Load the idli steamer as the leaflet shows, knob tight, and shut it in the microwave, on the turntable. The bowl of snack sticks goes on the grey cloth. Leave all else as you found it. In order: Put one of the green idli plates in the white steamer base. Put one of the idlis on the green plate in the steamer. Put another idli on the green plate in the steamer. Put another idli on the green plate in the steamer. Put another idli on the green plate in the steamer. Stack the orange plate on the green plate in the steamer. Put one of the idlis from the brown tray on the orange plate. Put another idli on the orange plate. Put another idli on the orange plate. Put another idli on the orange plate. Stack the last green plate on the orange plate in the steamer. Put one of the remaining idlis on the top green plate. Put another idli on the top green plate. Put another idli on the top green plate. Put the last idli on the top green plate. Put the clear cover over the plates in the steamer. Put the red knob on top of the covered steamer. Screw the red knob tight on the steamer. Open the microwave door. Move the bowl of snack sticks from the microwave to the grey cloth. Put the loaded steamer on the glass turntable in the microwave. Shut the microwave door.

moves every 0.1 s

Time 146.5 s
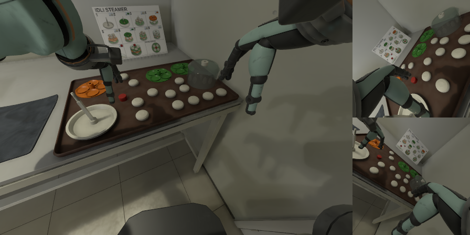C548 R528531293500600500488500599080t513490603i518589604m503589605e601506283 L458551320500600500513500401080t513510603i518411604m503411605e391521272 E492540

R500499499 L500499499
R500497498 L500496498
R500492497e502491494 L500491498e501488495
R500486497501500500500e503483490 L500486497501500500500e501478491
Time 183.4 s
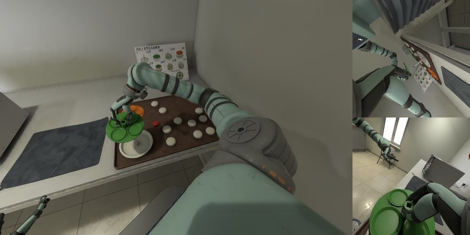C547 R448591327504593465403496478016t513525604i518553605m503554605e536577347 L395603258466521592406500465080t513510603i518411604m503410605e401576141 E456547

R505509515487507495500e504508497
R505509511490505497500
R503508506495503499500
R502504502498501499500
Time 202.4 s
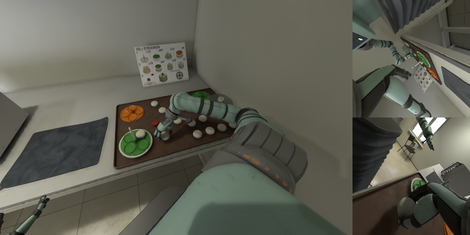C547 R484625335500600501416500446043t513509605i518565605m503565605e574590331 L395602259466521592406500465080t513510603i518411604m503410605e401575141 E456547

R456489498500484500500
R455491488500482500500
R457492479500483500500
R465493478500486501500
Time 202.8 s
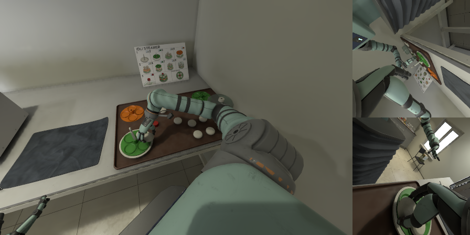C547 R465623329501600500433500426043t513509605i518565605m503565605e552591339 L395603258466521592406500465080t513510603i518411604m503410605e401575141 E456547

R475495481500489501500
R486498489501493501500
R495499496
hold
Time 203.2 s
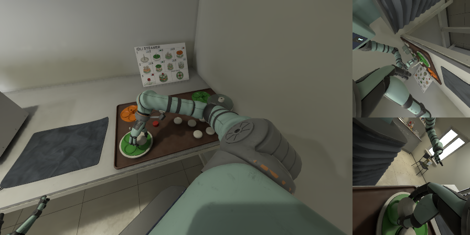C547 R459622325500600501439501421043t513509605i518565605m503565605e542591340 L395603258466521592406500465080t513510603i518411604m503410605e401575141 E456547

hold
hold
hold
R501508499
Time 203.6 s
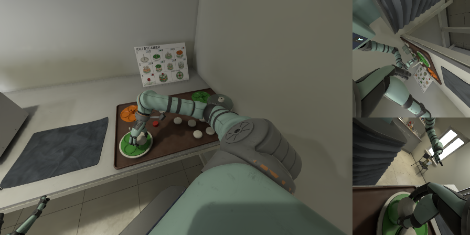C547 R459623325500600501439500421043t513509605i518565605m503565605e542591340 L395603258466521592406500465080t513510603i518411604m503410605e401575141 E456547

R502516498
R502514498e500512492
R502509499t500510499i500494499m501497499
R501505500t500503500i500498500m500499500
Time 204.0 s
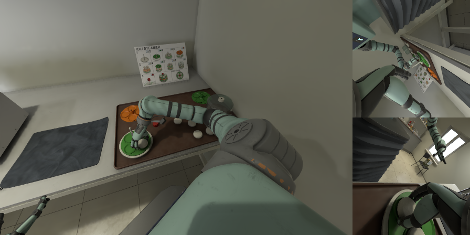C547 R459629325500600501439500421044t513509605i518565605m503565605e542596337 L395603258466521592406500465080t513510603i518411604m503410605e401575141 E456547

R501502500500500500500t500499500i500501500m500501500
Rt500499500i500501500m500501500
Rt500498500i500502500m500502500
Rt500498500i500502500m500503500
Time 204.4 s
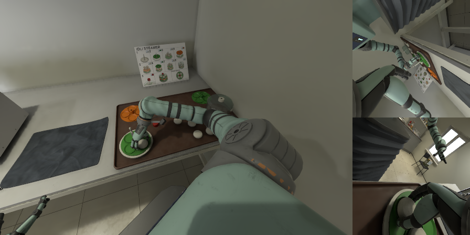C547 R459629325500600500439500421048t513507605i518567605m503567605e542596337 L395603259466521592406500465080t513510603i518411604m503410605e401575141 E456547

Rt500495500i500507500m500507500
Ri500508500m500508500
R501499500t500497500
Rt500499500
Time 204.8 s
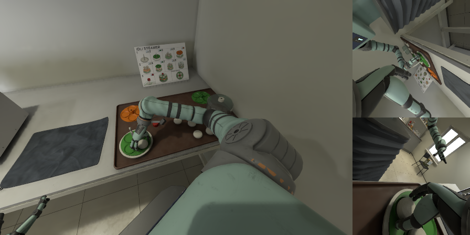C547 R459629325500600501439500421059t513503605i518575605m503574605e542596337 L395603259466521592406500465080t513510603i518411604m503410605e401575141 E456547

hold
Rt500501500
R501494499
R501485500
R503480503
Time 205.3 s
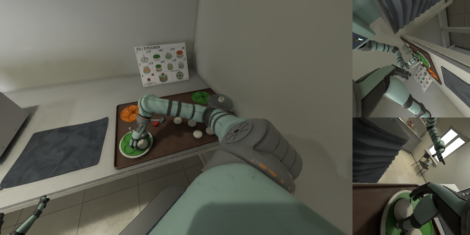C547 R459625325500600501439500421060t513503605i518575605m503575605e542595338 L395603258466521592406500465080t513510603i518411604m503410605e401575141 E456547

R508481507500501500500
R517483514500504500500t500496500i500504500m500504500
R525485524499506500500
R530487530499507500500
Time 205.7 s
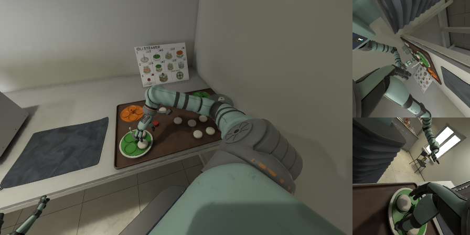C547 R466619331500600500435500424065t513500605i518578605m503578605e550589341 L395603258466521592406500465080t513510603i518411604m503410605e402575141 E456547

R533488532500507500500
R534491532500507500500e530489498
R534496532500508500500e528492495
R535503532500508499500e527493493
